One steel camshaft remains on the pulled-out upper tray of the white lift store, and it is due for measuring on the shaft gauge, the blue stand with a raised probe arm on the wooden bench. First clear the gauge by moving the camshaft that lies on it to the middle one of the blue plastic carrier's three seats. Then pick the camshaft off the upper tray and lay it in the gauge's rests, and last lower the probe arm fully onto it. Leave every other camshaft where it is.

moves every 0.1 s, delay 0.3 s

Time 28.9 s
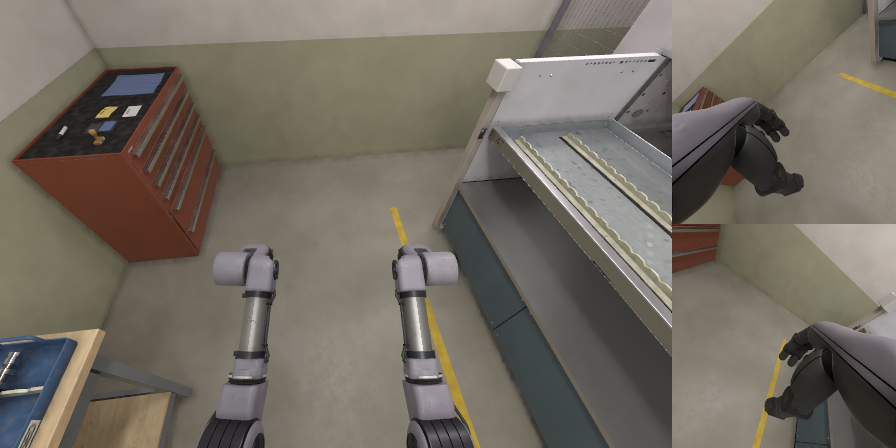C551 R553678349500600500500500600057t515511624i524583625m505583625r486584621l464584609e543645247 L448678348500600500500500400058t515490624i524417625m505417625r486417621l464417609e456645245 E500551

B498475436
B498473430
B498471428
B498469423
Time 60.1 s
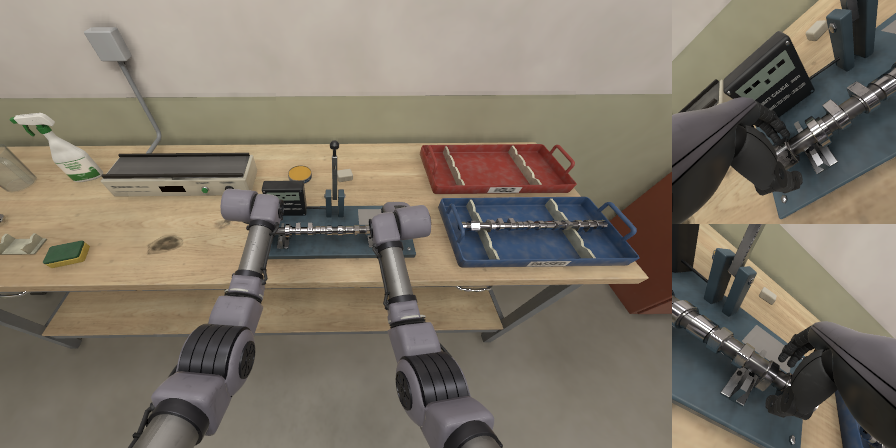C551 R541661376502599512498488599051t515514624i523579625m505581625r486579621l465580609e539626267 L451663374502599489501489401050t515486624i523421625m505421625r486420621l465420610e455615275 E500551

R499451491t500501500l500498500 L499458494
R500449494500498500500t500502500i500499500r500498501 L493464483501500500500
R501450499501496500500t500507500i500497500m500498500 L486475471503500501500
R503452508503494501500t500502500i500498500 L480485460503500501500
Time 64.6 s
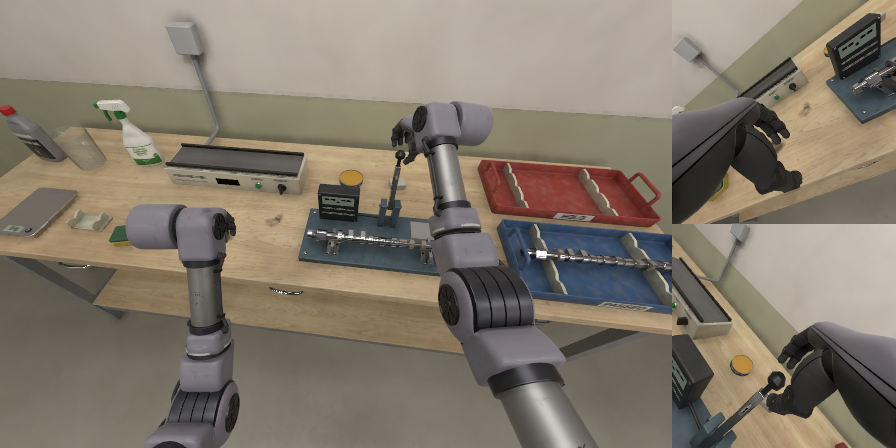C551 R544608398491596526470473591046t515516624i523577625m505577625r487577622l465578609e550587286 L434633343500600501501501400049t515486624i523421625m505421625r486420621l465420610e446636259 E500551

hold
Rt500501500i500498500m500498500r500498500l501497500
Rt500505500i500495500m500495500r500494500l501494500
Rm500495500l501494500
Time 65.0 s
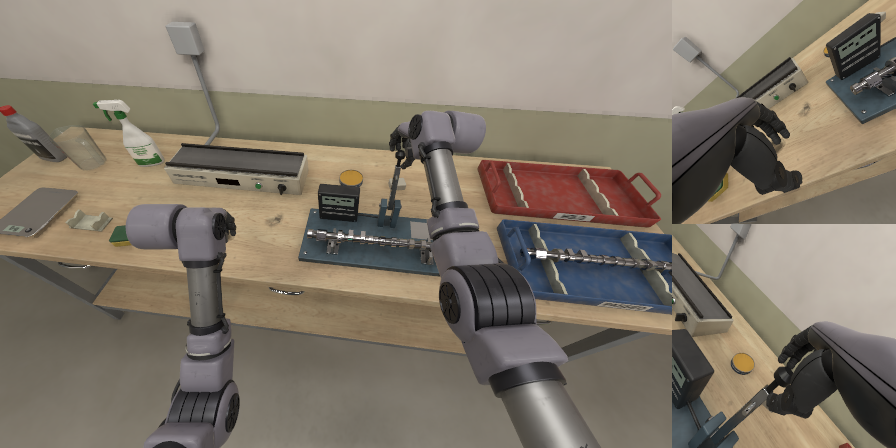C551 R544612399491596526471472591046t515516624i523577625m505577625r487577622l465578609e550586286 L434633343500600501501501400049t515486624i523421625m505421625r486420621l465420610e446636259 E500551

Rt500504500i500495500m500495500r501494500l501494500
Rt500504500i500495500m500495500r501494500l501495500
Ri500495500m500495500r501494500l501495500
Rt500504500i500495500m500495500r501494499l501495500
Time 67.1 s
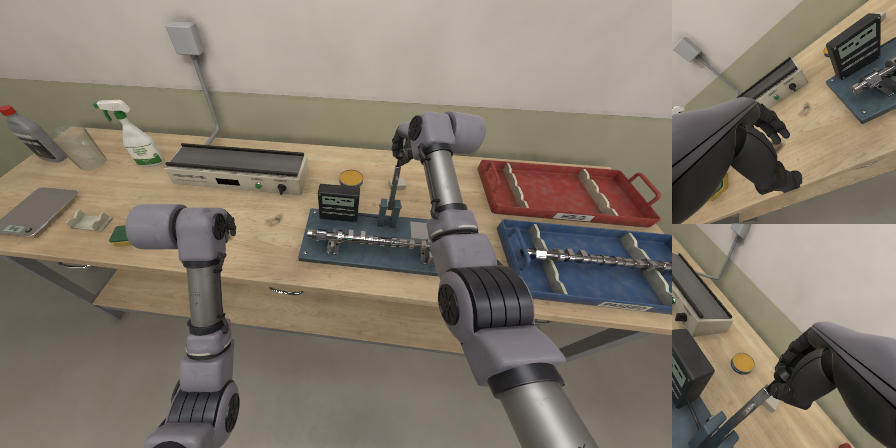C551 R544612399491596527471471591015t515530624i522560626m505559626r489553622l470554609e550589286 L434633343500600501501501400049t515486624i523421625m505421625r486420621l465420610e446636259 E500551

R494508456513499505500
R494512457513500505500
R495514460513500505500
R496517462513499505500
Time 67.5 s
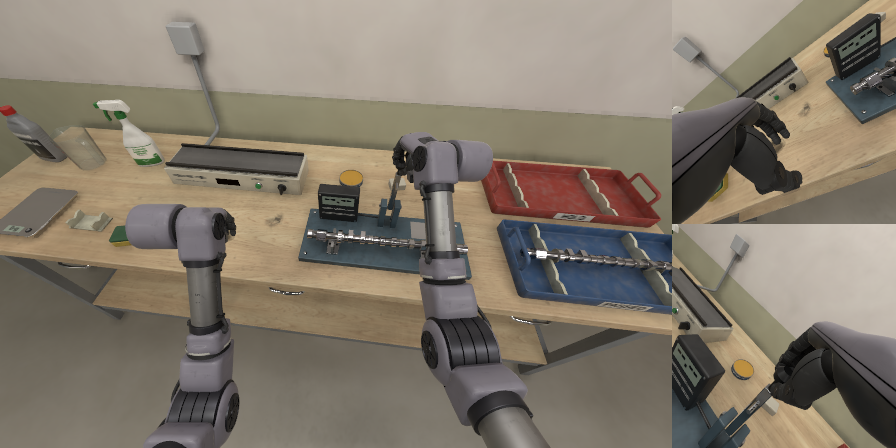C551 R543612387488591540472458586015t515530625i522560626m505559625r489553622l470554609e548615276 L434633343500600500501500400049t515486624i523421625m505421625r486420621l465420610e446636259 E500551

R496521464513499505500
R497525465513500504500
R497529468513500504500
R496534470514500505500
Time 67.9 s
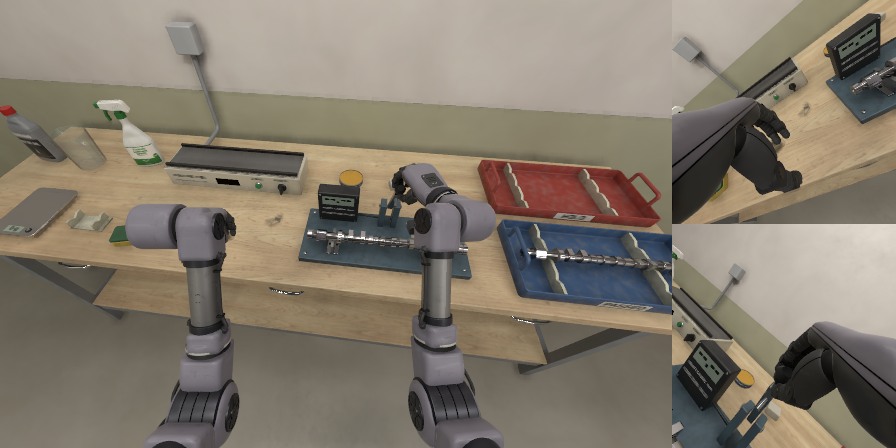C551 R540618370482580557475440576015t514529625i522560626m505558625r489553622l470554609e545637258 L434633343500600500501500400049t515486624i523421625m505421625r486420621l465420610e446636259 E500551

R497537474514499505500
R498539478513499505500
R499539483512500504500
R499536487510500504500t503510497m500499500
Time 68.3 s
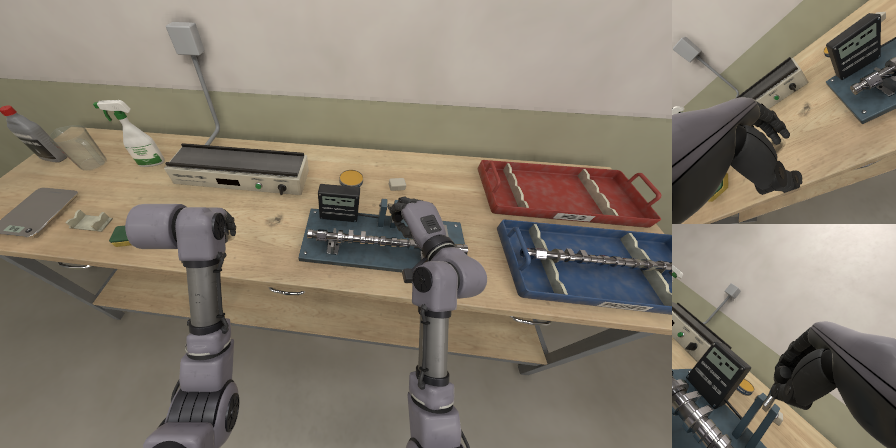C551 R539630358477566572480425563015t514529625i522561626m505558625r489553622l470554609e543650236 L434633343500600500501500400049t515486624i523421625m505421625r486420621l465420610e446636259 E500551

R500530491508500503500
R501523495505500502500
R501519497503499501500
R500518497503499501500
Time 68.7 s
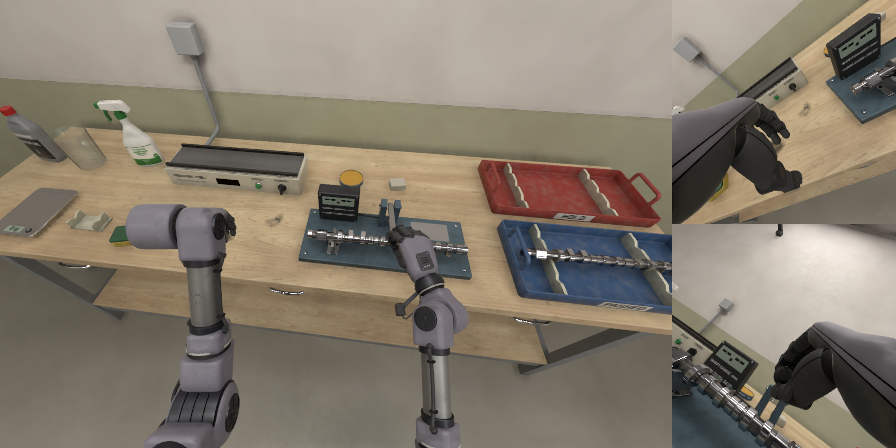C551 R538644351474550582484414548016t514529625i522561626m505559625r489553622l470554609e547656221 L434633343500600500501500400049t515486624i523421625m505421625r486420621l465420610e446636259 E500551

R500518498503499502500
R500518498503499502500
R501512498
hold
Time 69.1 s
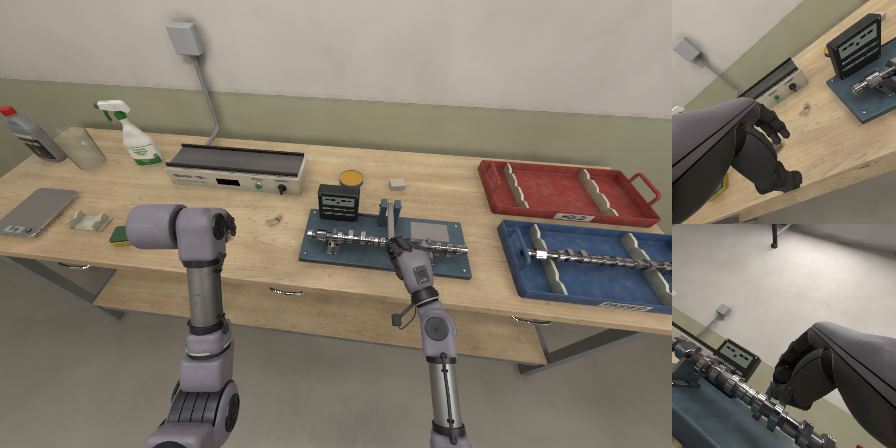C551 R538652350473543586487409540017t514528625i522561626m505561626r489553622l470554609e555657218 L434633343500600501501501400049t515486624i523421625m505421625r486420621l465420610e446637258 E500551

Rt503508499m500493498
hold
R500501499500500500500
hold
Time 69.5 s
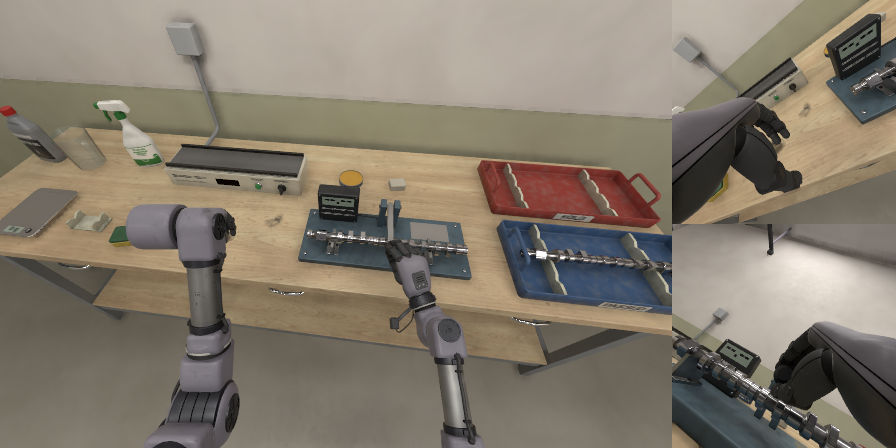C551 R538654349472539588488408537017t515530624i522562626m505563627r489553622l470554609e558657217 L434633343500600501501501400049t515486624i523421625m505421625r486420621l465420610e446637258 E500551

hold
hold
R500500499500500500500
hold
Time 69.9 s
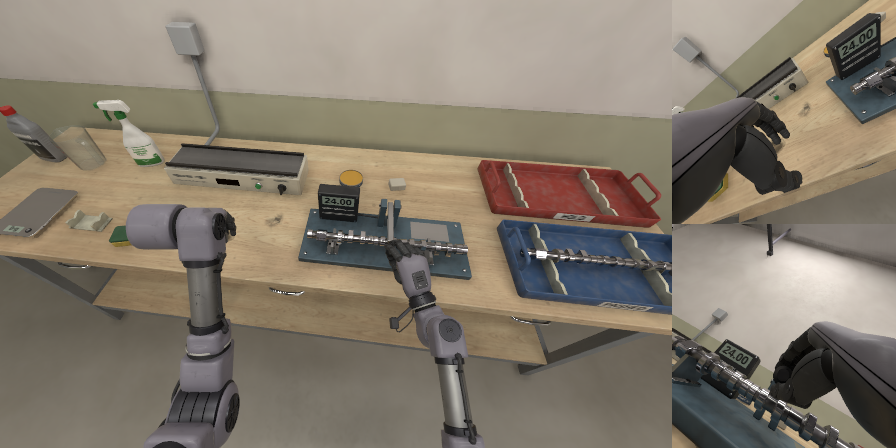C551 R538654350472539588488408537017t515529625i522562626m505562627r489553622l470554609e558657217 L434633343500600501501501400049t515486624i523421625m505421625r486420621l465420610e446637258 E500551

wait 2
Rt503509497
Rt501504499i500496499m500497499
Rt500500501i500501500m500501500
R500502499t500500501r500501500l500501500
Rt501500500i500501500
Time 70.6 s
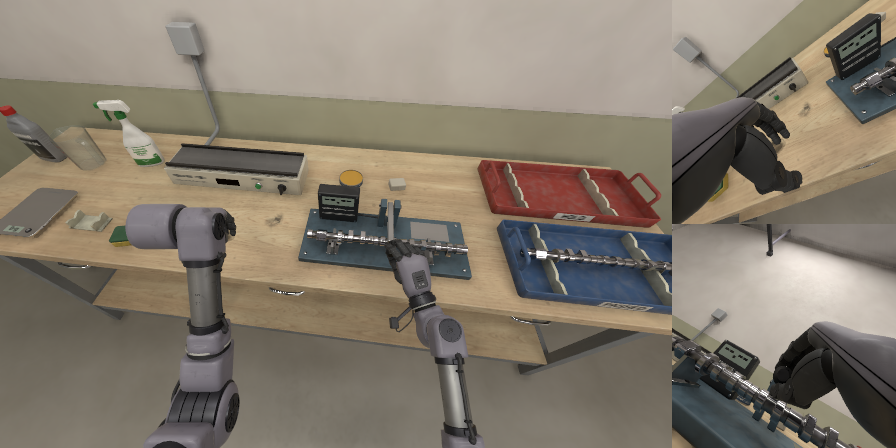C551 R538653350472538588488408536017t515529625i522562626m505561626r489553622l470554609e558657217 L434633343500600501501501400049t515486624i523421625m505421625r486420621l465420610e446637259 E500551

Rt500500499i500501500m500501500r500502500l500502500
Rt500499499i500501500m500502500r500502500l500502500
Rt500495499i501505499m500506499r499506500l499506500
Rt500494499i501507499m500508499r499511500l498509500
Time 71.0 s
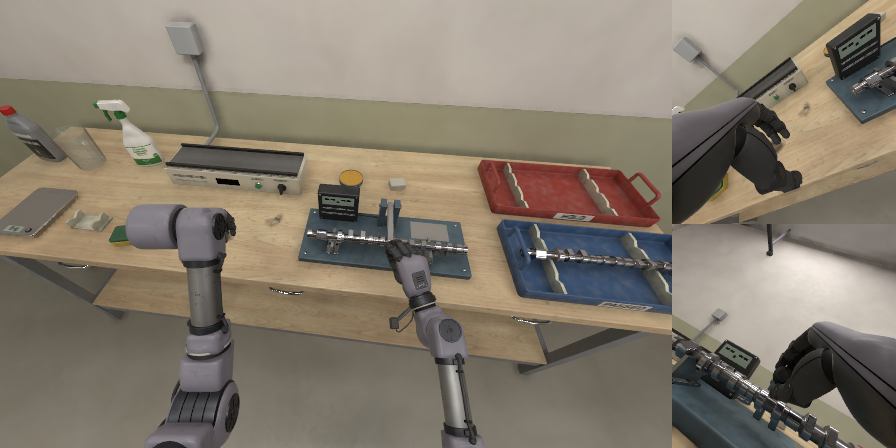C551 R538654349472538588488408537021t515527626i522564627m505562627r489554622l470555609e558657217 L434633343500600501501501400049t515486624i523421625m505421625r486420621l465420610e446636259 E500551

Rt500493499i501509499m500509499r499516500l497514500
Rt500494500i501508500m500508500r499511500l498511501
Rt500497500i500504500r499510500l498510500
Rm500502500
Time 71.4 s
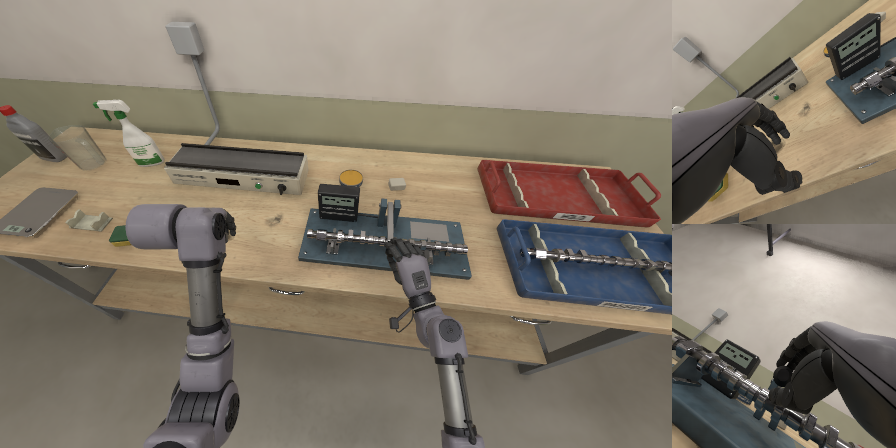C551 R538654349472539588488408537035t515521624i523571625m505571626r488566622l468566609e558657217 L434633343500600501501501400049t515486624i523421625m505421625r486420621l465420610e446636259 E500551

hold
hold
R502500495499500500500
R504499488498499500500
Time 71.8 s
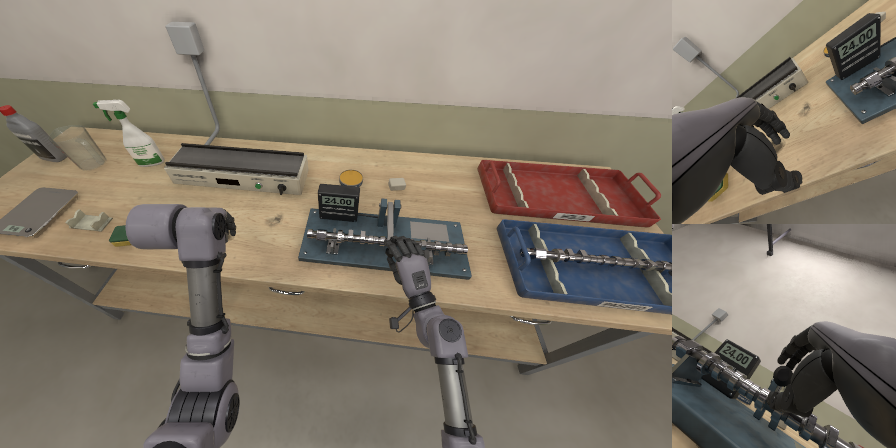C551 R538654349472539588488408537042t515518624i523575625m505576626r487575622l466575609e558657217 L434633343500600501501501400049t515486624i523421625m505421625r486420621l465420610e446636259 E500551

R506496481498499499500
R506490479498500499500
R505482482497500499500
R503473487494500498500
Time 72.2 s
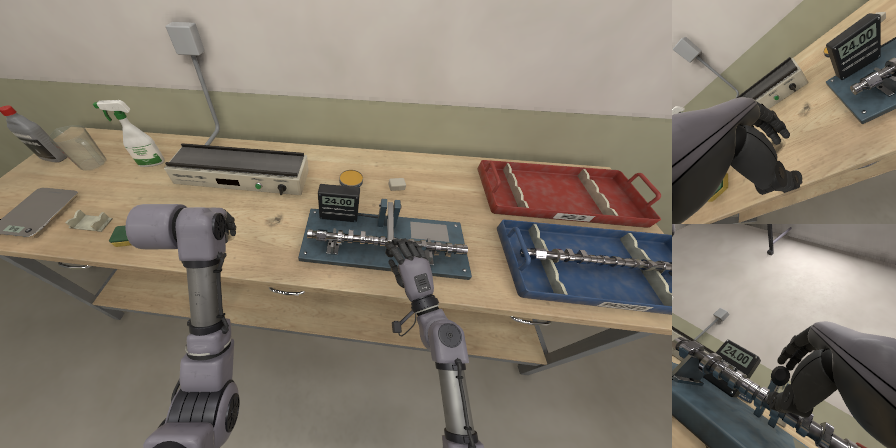C551 R539653346471540587488408538042t515518624i523575625m505575626r487576622l466576609e558657215 L434633343500600501501501400049t515486624i523421625m505421625r486420621l465420610e446636259 E500551

R502466491492500497500
R502461493490501497500
R503465495490501497500
R502471497491501497500
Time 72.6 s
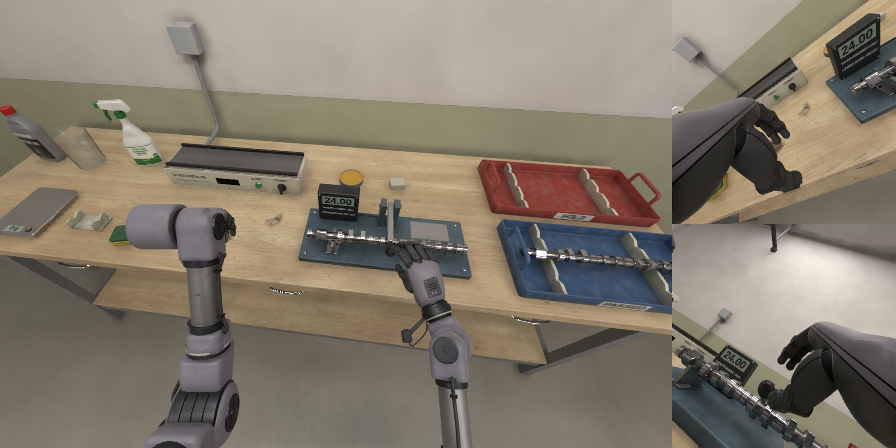C551 R541645339472547584485412544042t515518624i523575625m505576626r487576622l466576609e553658209 L434633343500600500501500400049t515486624i523421625m505421625r486420621l465420610e446636259 E500551

R501481498494501498500
hold
hold
R500500500
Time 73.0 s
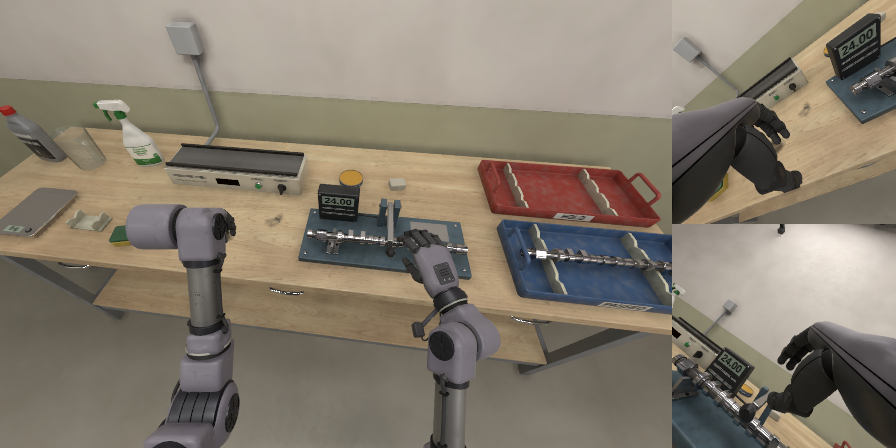C551 R542632337475558577482419555042t515518624i523575625m505576626r487576622l466576609e545657214 L434633343500600501501501400049t515486624i523421625m505421625r486420621l465420610e446636259 E500551

hold
hold
hold
hold
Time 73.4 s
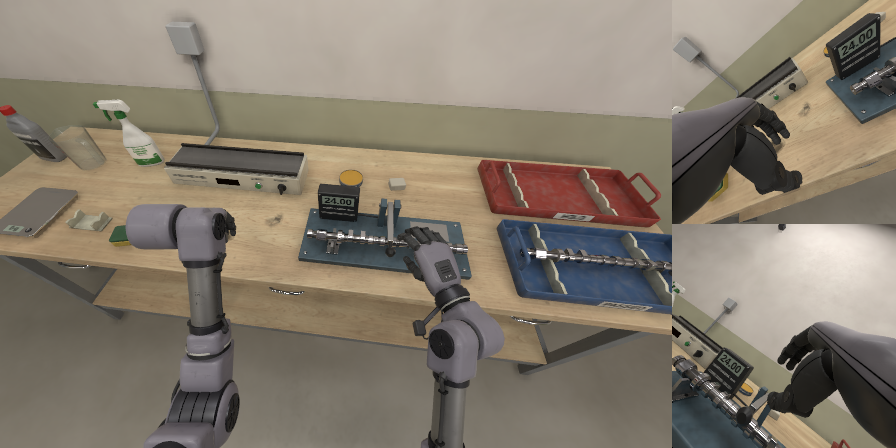C551 R542631337476559577482420557042t515518624i523575625m505576626r487576622l466576609e544656215 L434633343500600501501501400049t515486624i523421625m505421625r486420621l465420610e446636259 E500551

hold
hold
hold
hold
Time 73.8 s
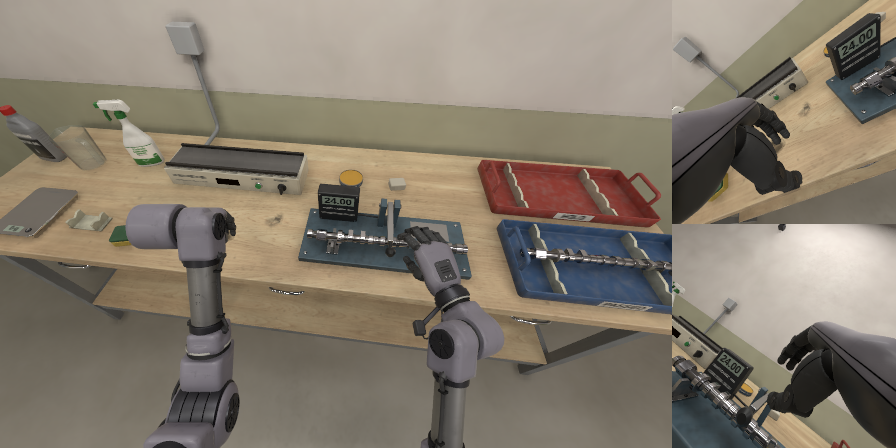C551 R542631337475559577482419556042t515518624i523575625m505576626r487576622l466576609e544656216 L434633343500600501501501400049t515486624i523421625m505421625r486420621l465420610e446636259 E500551

hold
hold
hold
hold
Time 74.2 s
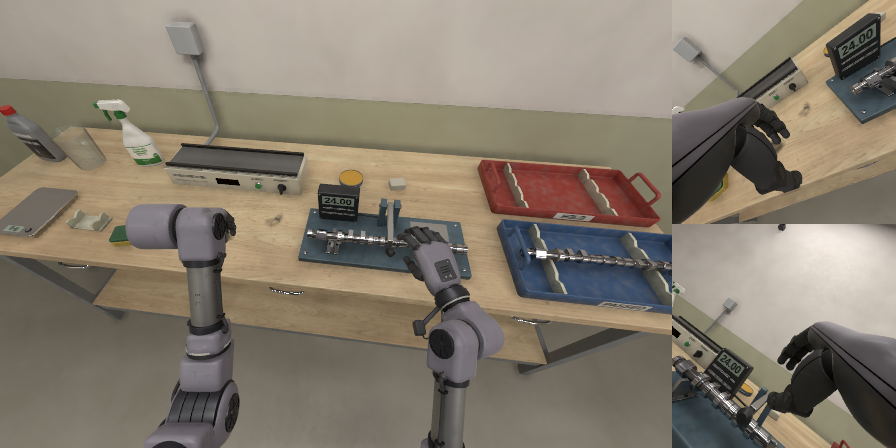C551 R542631337475559577482419556042t515518624i523575625m505576626r487576622l466576609e544656216 L434633343500600501501501400049t515486624i523421625m505421625r486420621l465420610e446636259 E500551

done
